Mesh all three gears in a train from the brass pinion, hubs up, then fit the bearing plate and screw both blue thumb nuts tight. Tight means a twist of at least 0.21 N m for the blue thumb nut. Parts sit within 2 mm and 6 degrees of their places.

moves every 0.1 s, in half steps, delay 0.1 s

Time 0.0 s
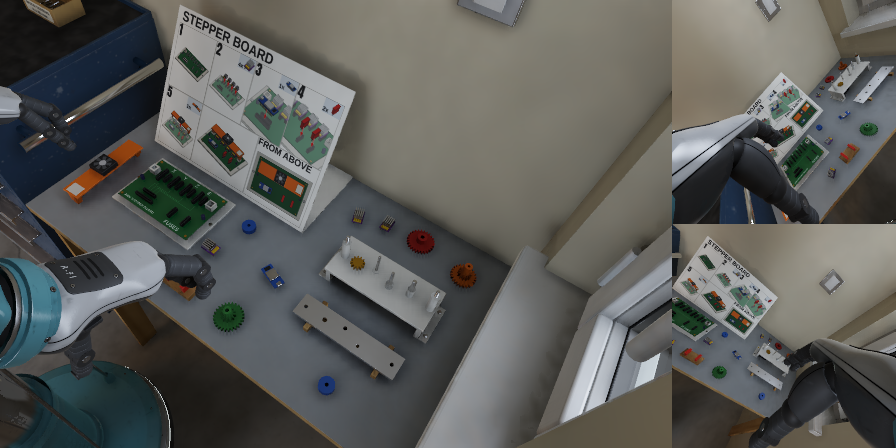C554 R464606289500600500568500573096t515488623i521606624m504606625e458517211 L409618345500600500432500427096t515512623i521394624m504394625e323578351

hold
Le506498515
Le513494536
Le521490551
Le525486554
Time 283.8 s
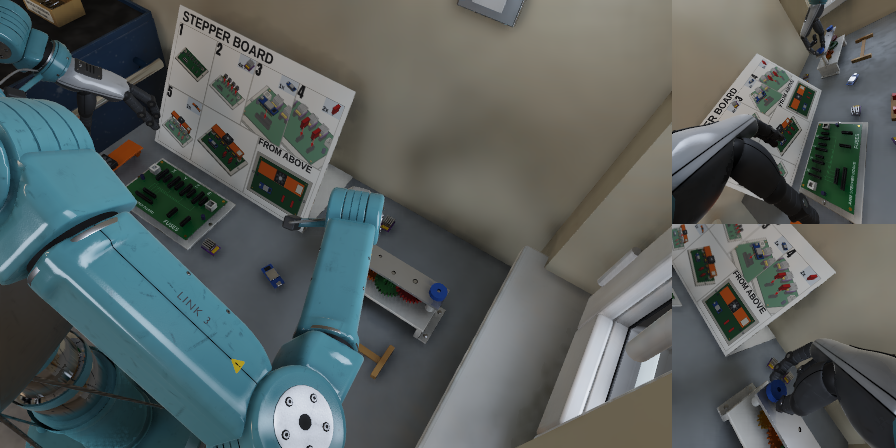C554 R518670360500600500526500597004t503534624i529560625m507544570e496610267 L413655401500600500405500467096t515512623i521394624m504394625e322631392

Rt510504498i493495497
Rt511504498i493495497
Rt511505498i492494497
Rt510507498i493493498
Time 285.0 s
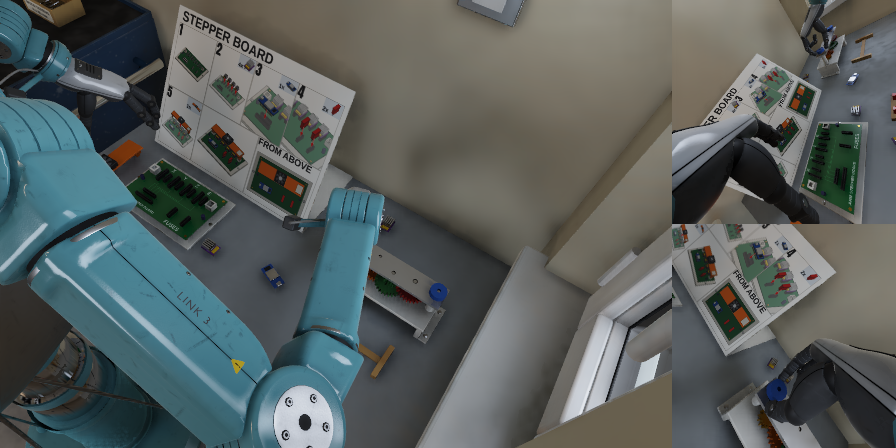C554 R518670360500600500526500597019t509524625i522570625m507544570e496610267 L413655401500600500405500467096t515512623i521394624m504394625e322631392

Rt489509500i511492500
Rt498509499i502491499
Rt505510499i496490498
Rt508510499i494490498
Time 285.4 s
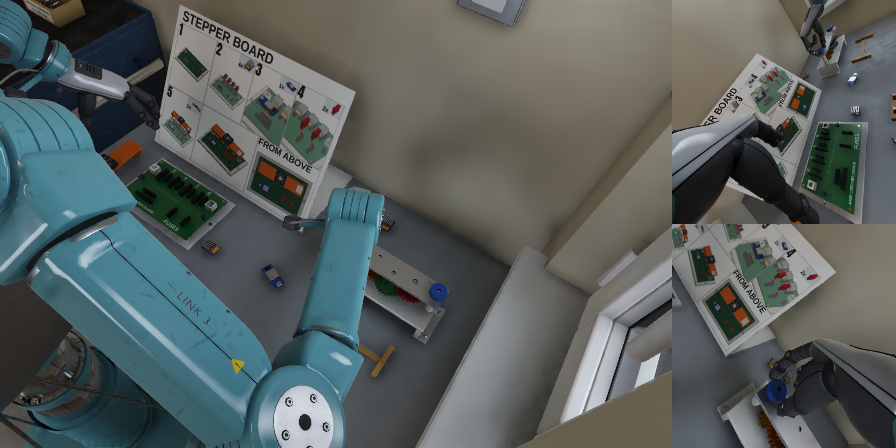C554 R518670360500600500526500597003t501534624i531560625m507544570e496610267 L413655401500600500405500467096t515512623i521394624m504394625e322631392

Rt507505500i495493498
Rt508504500i495494498
Rt508504499i494495498
Rt509504499i493495498
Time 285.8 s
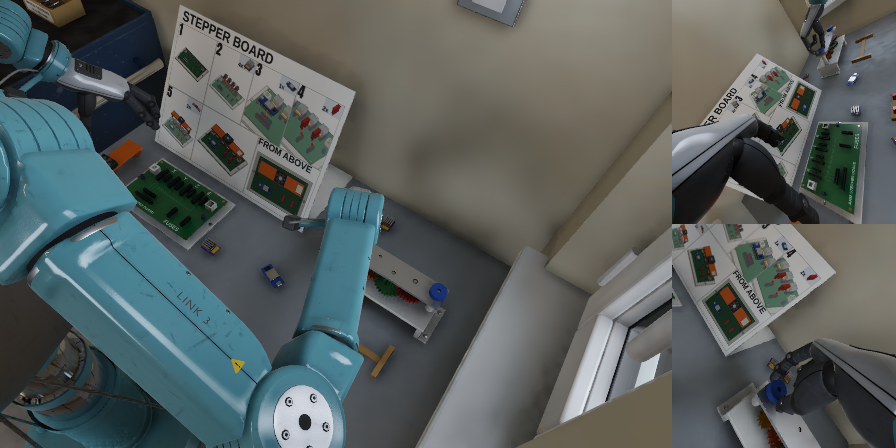C554 R518670360500600500526500597005t503533625i528561625m507544570e496610267 L413655401500600500405500467096t515512623i521394624m504394625e322631392

Rt511504498i493495497
Rt512505498i493494497
Rt512507497i493493497
Rt510508498i494492498
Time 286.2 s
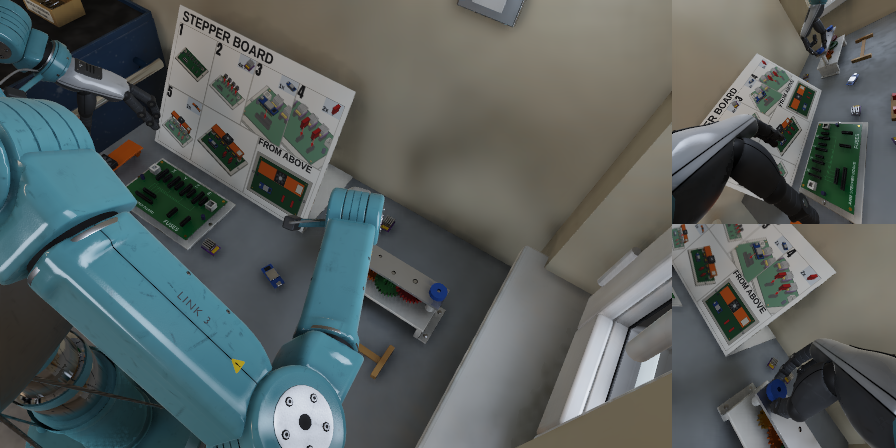C554 R518670360500600500526500597011t510529624i521565625m507544570e496610267 L413655401500600500405500467096t515512623i521394624m504394625e322631392

Rt508509498
Rt504499500i498501500
Rt503496500i499504500
Rt501496500i499505500
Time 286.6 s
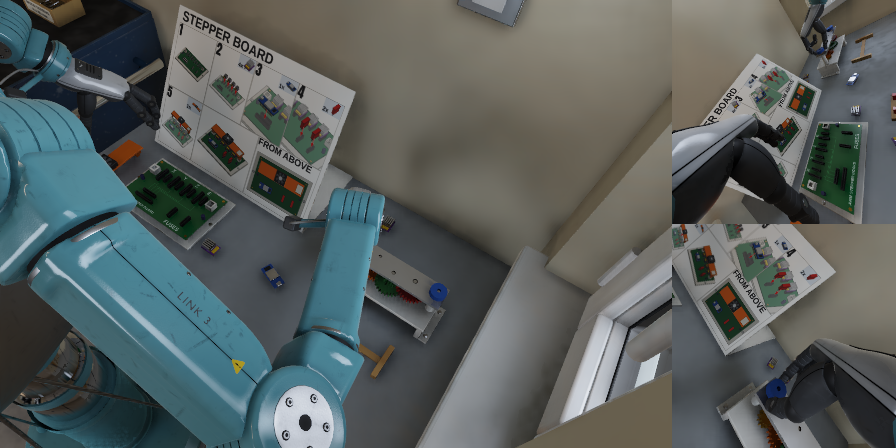C554 R518670360500600500526500597015t516526625i515567625m507544570e496610267 L413655401500600500405500467096t515512623i521394624m504394625e322631392

Rt495498500i504503500
R500502500t487501500i511499500
Rt483506500i516494500
Rt486508499i514493499
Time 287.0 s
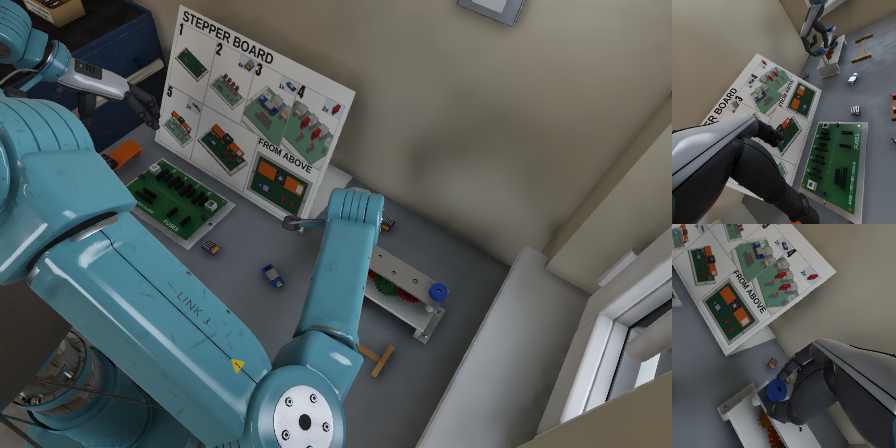C554 R518670360500600500526500597016t505525625i526568626m507544570e496610267 L413655401500600500405500467096t515512623i521394624m504394625e322631392

Rt495509499i506492499
Rt503509499i498491498
Rt507510499i494490498
Rt508506500
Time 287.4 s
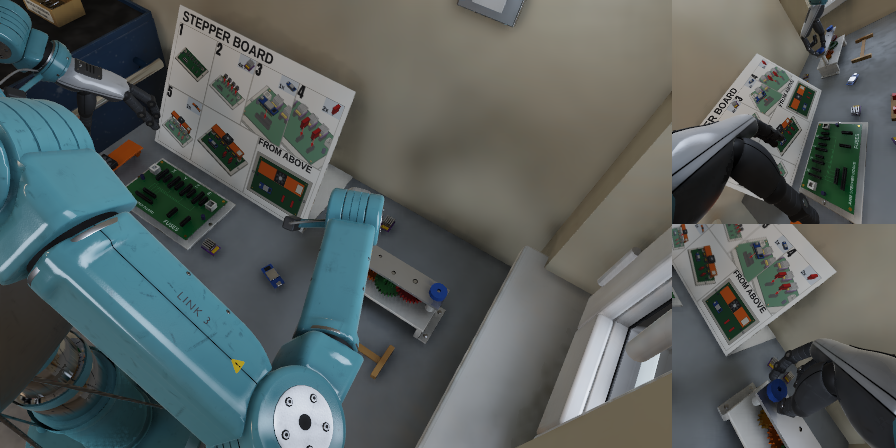C554 R518670360500600500526500597003t501534624i531560625m507544570e496610267 L413655401500600500405500467096t515512623i521394624m504394625e322631392

Ri495493498
Rt508504500i494494498
Rt509504499i493494498
Rt511504498i493494497
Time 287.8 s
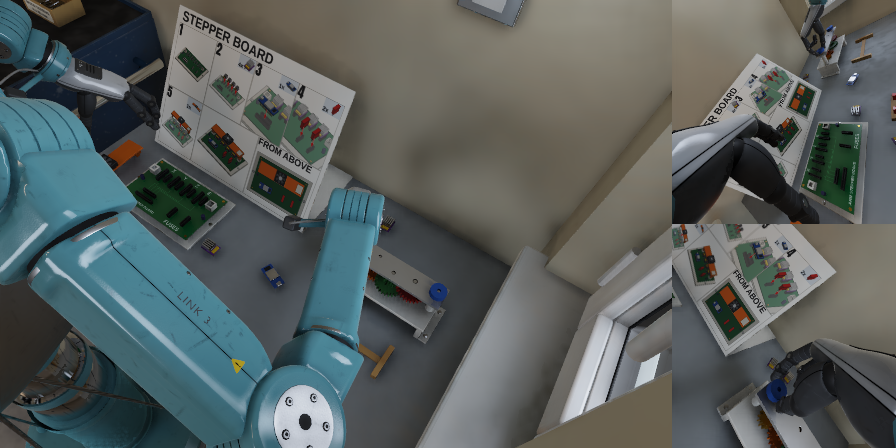C554 R518670360500600500526500597006t503532624i527562625m507544570e496610267 L413655401500600500405500467096t515512623i521394624m504394625e322631392

Rt512505498i493494497
Rt512506498i493493497
Rt511508498i493492497
Rt509509498
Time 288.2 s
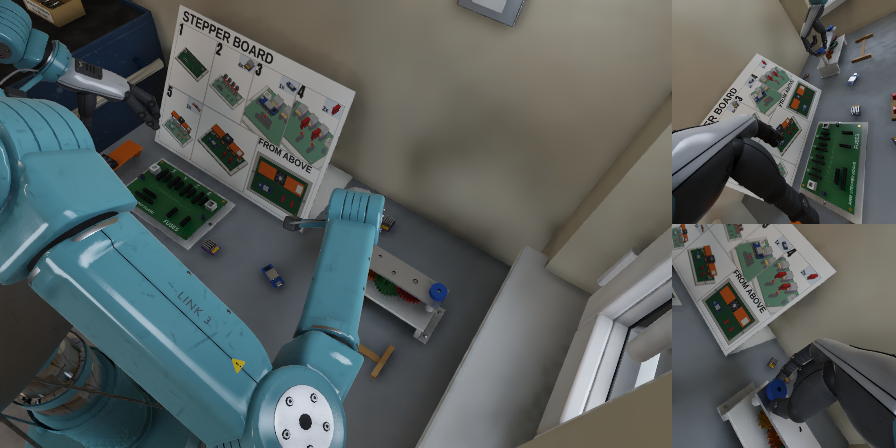C554 R518670360500600500526500597012t513528624i518566625m507544570e496610267 L413655401500600500405500467096t515512623i521394624m504394625e322631392

Rt505499500i497500500
Rt503496500i499503501
Rt501495500i499504500
Rt498496500i502503500
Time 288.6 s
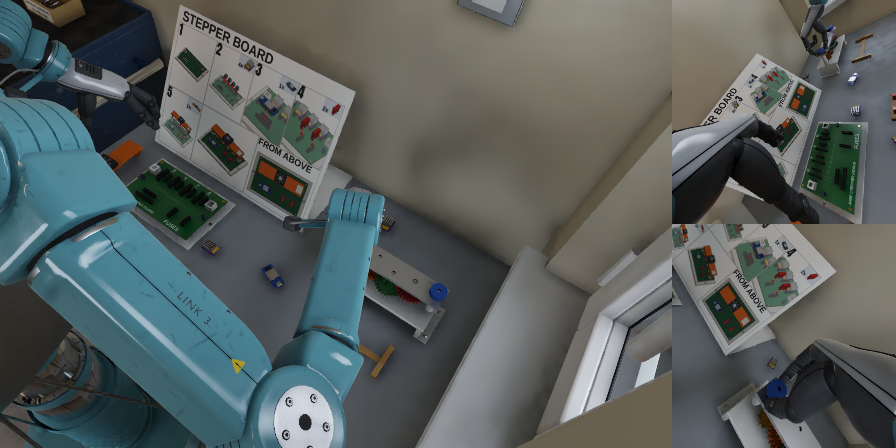C554 R518670360500600500526500597017t518525624i515568625m507544570e496610267 L413655401500600500405500467096t515512623i521394624m504394625e322631392

Rt490499500i509501500
Rt484504500i515496500
Rt483508500i515493500
Rt490509499i508492499
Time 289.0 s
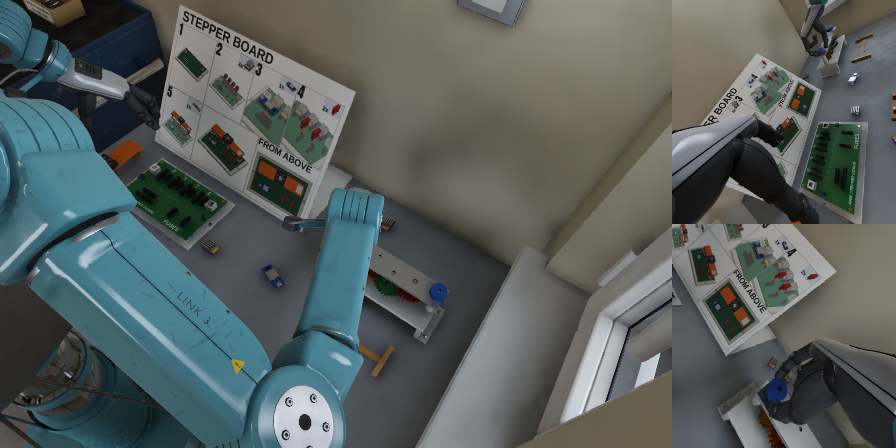C554 R518670360500600500526500597014t502526625i529566625m507544570e496610267 L413655401500600500405500467096t515512623i521394624m504394625e322631392

Rt499510499i500492499
Rt506510499i495490498
Rt508509499i495491498
Rt508504500i496493498
